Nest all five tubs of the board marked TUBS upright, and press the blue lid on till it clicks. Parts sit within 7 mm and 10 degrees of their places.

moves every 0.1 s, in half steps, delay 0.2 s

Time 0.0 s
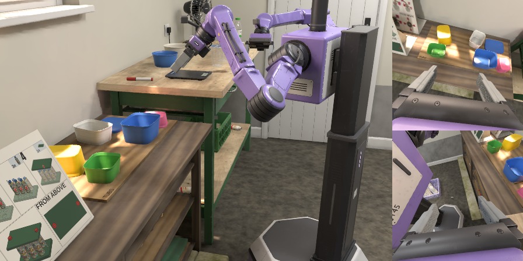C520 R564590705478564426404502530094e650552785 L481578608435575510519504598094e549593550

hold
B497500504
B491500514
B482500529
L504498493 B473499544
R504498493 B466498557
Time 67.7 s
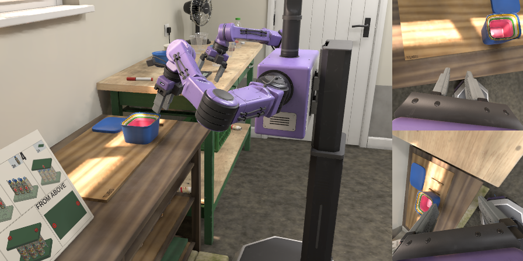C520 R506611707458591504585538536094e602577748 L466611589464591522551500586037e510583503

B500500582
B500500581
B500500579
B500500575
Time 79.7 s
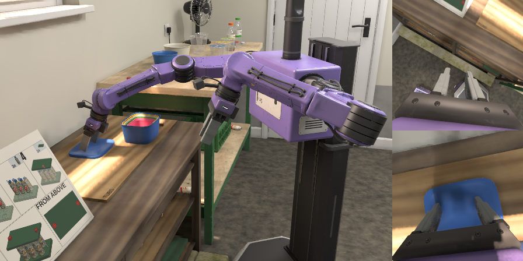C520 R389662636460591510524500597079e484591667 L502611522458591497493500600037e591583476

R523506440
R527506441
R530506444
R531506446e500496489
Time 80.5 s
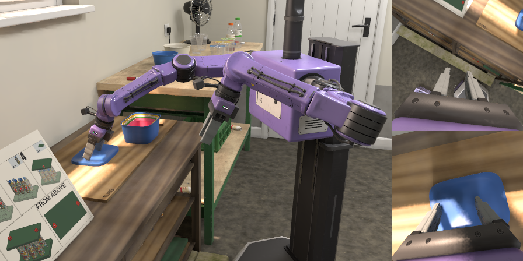C520 R398662615460591510524500597079e485589659 L502611522458591497493500600037e591583476

R545506452
R545506454
R545506457
R541506459499502499500e502498490
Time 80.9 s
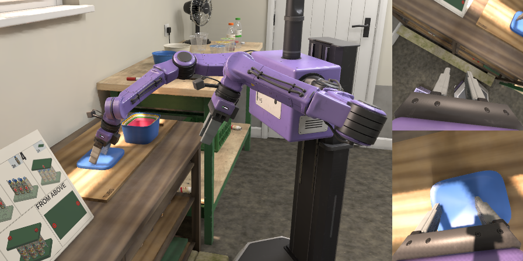C520 R406662607460591510524500597079e485586657 L502611522458591497493500600037e591583476

R536506463e502498487
R529506470e502498487
R519506482e500500494
Re500500497
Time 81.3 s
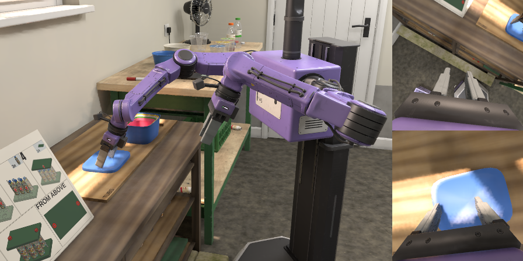C520 R413662599460591510525500597079e485584655 L502611522458591497493500600037e591583476

hold
hold
hold
R504478502
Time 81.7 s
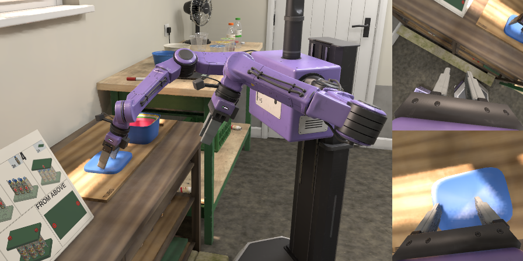C520 R415662598460591510525500597079e486583654 L502611522458591497493500600037e591583476

R511448509499496499500
R528420529500490500500e501440565
R552412549500480497500
R573414566500472497500
R582420571500466497500
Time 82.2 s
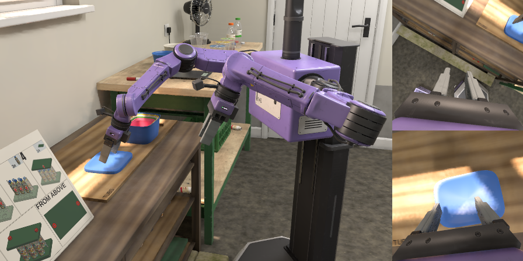C520 R417655599460591509523500597079e486577659 L502611522458591497493500600037e591583476

R587426574500462497500e538454635
R587428574500460497500e546474638
R589426576500460497500e556484634
R587426574501458499500e565498629
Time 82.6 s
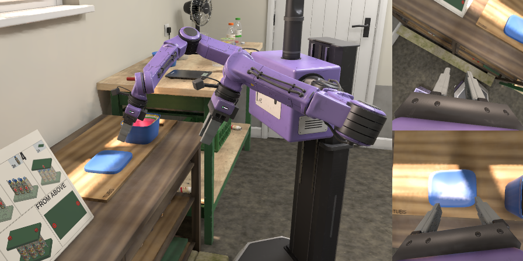C520 R432640611460592500502501600079e491565682 L502611522458591497493500600037e591583476

R587428574500458500500
R587428574501460501500
R586430573501464501500 L500498500
R583432570500468503500
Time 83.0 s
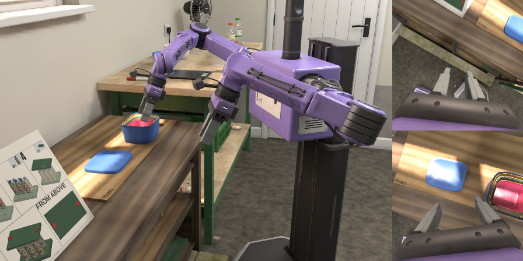C520 R448627625461591489476501597079e502564707 L502611522458591497493500600037e591583476

R569442558501476501500
R553456547500484500500
R530474526501490499500
hold
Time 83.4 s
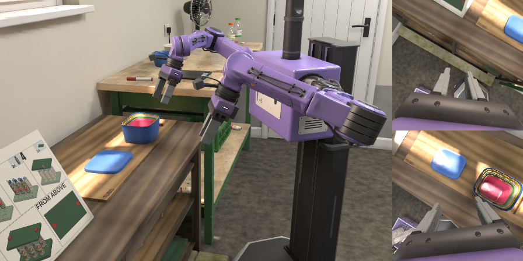C520 R464614638462590481456500590079e517571725 L502611522458591497493500600037e591583476

hold
R499500501
hold
hold
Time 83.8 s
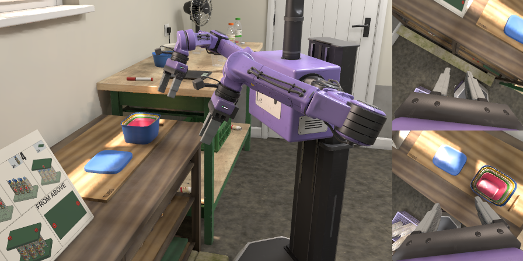C520 R468611641463591480452500588079e521574728 L502611522458591497493500600037e591583476

hold
hold
hold
R501500501
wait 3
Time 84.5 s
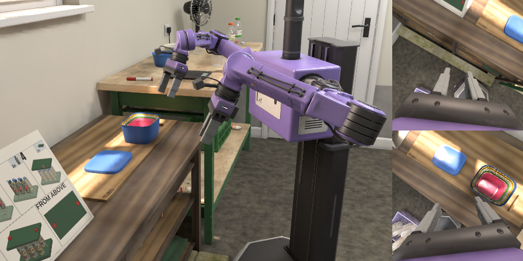C520 R468611641463591480452500588079e521574728 L502611522458591497493500600037e591583476

hold
B500500491
B500500476
R500500503 L500500503 B500500457
L498500504 B500500444
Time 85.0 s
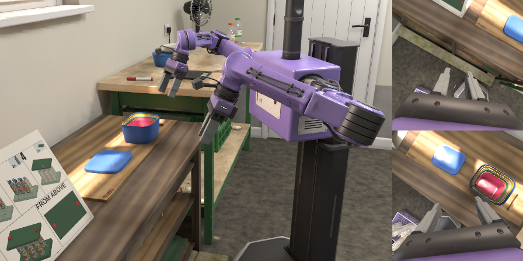C520 R468611643463591481454500589079e522574729 L501611523458591498494500600037e590583476

R500500506 B500500435
R500500503500502500500 L499500501 B500500432
B500500433
L500500500 B500500441
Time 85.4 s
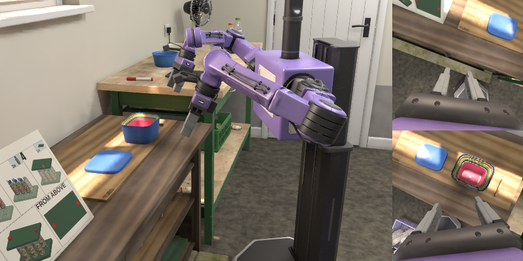C520 R475611664460591487469500595079e540575738 L487611540458591505511500599037e569583478

B500500454
B500500470
R500500497 B500500487
R499500496500498500500 L502500496
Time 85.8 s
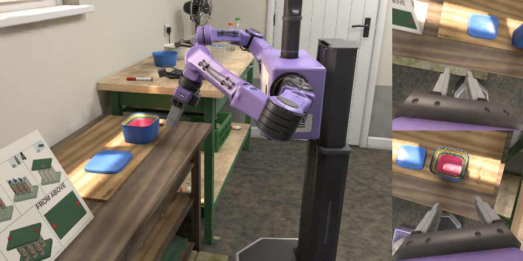C520 R485611682458591494486500599079e563574745 L477611558460591511527500596037e546583484

hold
hold
hold
hold
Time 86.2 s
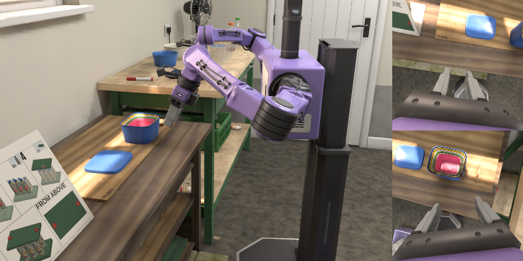C520 R485611682458591494486500599079e566574745 L476611559460591512528500596037e543583485

R479490484500502500495 L484510504500500500497
R456480465500504500484 L467522509501500501493
R428472442500506503500 L447536514
R410470428500508503487 L436542517501498501494
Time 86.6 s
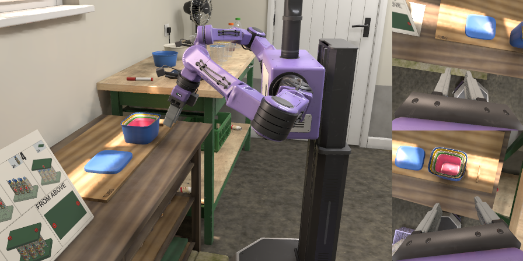C520 R483610681458591494487500599064e565573745 L475612559459591512528500596030e543583485

R402472420498510504500 L427548519501498504500
R399478417500510506484 L422550522503498506492
R397486415500510506500e406456410 L420552523503498506500
R396490417500512506484e409472404 L419552525503498506493
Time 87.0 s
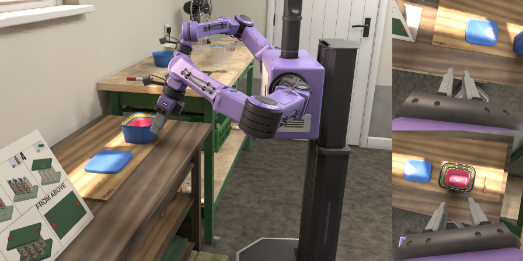C520 R467605668457590497492500600036e549558734 L463620563458590512527499596015e536583488

R396500417498512507500 L417552523501498507500
R396512417498514507488 L417552523501498507493
R403532421497514508500 L420550523503498506500
R410554428497514508495 L420552523503498506500
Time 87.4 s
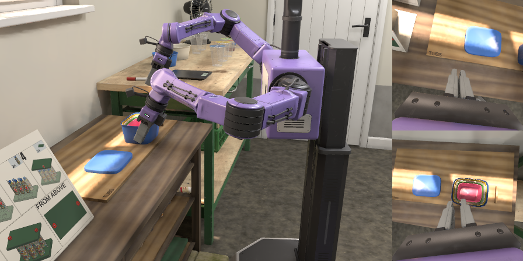C520 R448604653455589500500499600005e532552716 L448630567456589512526499597000e526585494

R425582442498512507500e440540422 L420552523503498506500
R439602453500512508500e446550435 L419552525501498507500
R453618465498512507500e456554448 L419552525503496506500e458534548
R463622472498512507500e463556452 L419552525503498506500
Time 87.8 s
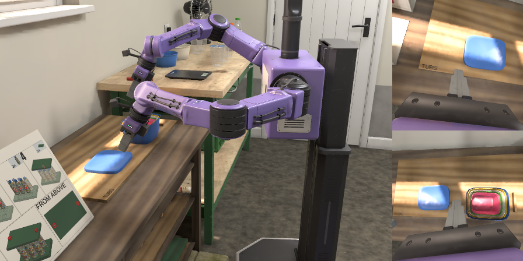C520 R432615641452588504509500600000e519555698 L433640571453587513525499597000e517589502

R467626477498510507500e466560452 L419552522503498506500
R469626477498510507500e469566453 L422552522501498507500
R472624479498508507500e472570453 L434554518
R476618481500506506500 L449558516501498504500
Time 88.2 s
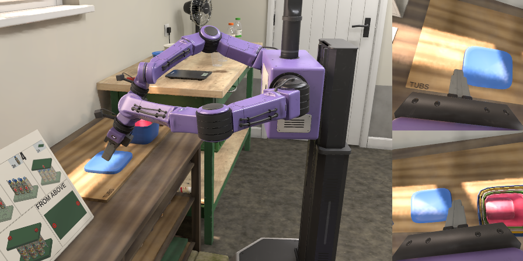C520 R424638635450586507516501599000e511565688 L418650576451586513523498597000e509595512

R485598487 L467552509
R493576493 L483542505
R499542499 L496524501
R500518500
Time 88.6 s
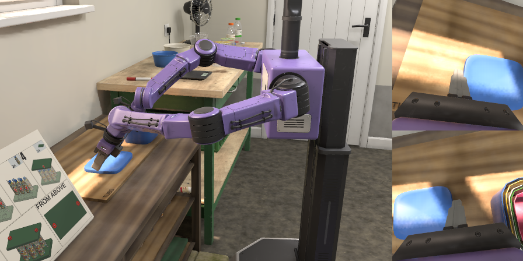C520 R420659632448585509519502598000e506578680 L409660578449585513522498598000e504600522

L500500500
hold
hold
hold
hold
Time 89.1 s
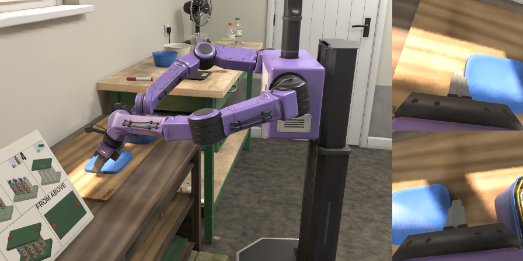C520 R420662632447585509519502598000e506581678 L409662578449585513522498598000e504602523

R500506500 L501508501
R500514500499502499500 L501514501
R499514493 L501514507
R496506487 L503506511
R496500482 L504500518
